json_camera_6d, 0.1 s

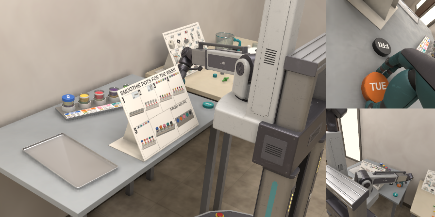R 74 -71 2224, -6 90 44, -59 32 -74, 54, tips 15 11 122, 24 81 123, 6 80 123, -9 31 78, -18 32 70. Base. Camera 914, 6 -90 -44
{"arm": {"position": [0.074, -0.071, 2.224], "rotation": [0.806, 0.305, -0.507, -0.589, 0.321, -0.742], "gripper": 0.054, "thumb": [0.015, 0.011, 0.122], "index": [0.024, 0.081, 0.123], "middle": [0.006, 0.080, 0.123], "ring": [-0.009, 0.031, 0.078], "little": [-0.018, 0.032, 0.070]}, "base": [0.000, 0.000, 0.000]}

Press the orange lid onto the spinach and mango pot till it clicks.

{"arm": {"position": [0.074, -0.071, 2.223], "rotation": [0.806, 0.305, -0.508, -0.589, 0.320, -0.742], "gripper": 0.037, "thumb": [0.016, 0.034, 0.118], "index": [0.023, 0.070, 0.122], "middle": [0.006, 0.067, 0.120], "ring": [-0.009, 0.030, 0.074], "little": [-0.016, 0.031, 0.066]}, "base": [0.000, 0.000, 0.000]}
